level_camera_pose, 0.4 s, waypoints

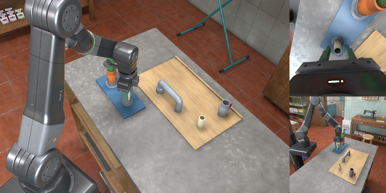R -46 889 738, 0 100 0, 31 0 95, 48. Base. Camera 958, 2 77 63, 100 -3 0
R488722435500600500531500595048 B500500500

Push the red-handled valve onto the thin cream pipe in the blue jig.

R499711433500600500531500595059
